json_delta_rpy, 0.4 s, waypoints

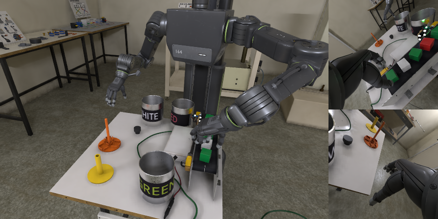R 322 -291 740, 0 0 -100, 100 0 0, 81, tips 13 -10 103, 18 89 104, 3 90 105, -11 90 102, -24 88 86. L 520 231 819, -16 -2 -99, -7 100 0, 50, tips 13 -8 105, 20 -70 106, 5 -71 105, -8 -34 56, -17 -33 50. Base. Camera 1010 344 1196, -77 -42 -48, -48 87 2

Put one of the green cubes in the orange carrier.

{"right": {"position": {"x": 0.0, "y": 0.0, "z": -0.1}, "rotation": {"roll": 0.1, "pitch": 0.0, "yaw": 0.0}}, "left": {"position": {"x": 0.2, "y": -0.1, "z": -5.9}, "rotation": {"roll": 0.1, "pitch": -0.2, "yaw": 0.1}, "thumb": {"thumb_x": 0.1, "thumb_y": 0.2, "thumb_z": 0.0}, "index": {"index_x": 0.0, "index_y": 0.1, "index_z": 0.0}, "middle": {"middle_x": 0.0, "middle_y": -0.2, "middle_z": 0.0}, "ring": {"ring_x": -0.1, "ring_y": -0.2, "ring_z": 0.0}, "little": {"little_x": 0.3, "little_y": 0.0, "little_z": 0.3}}}
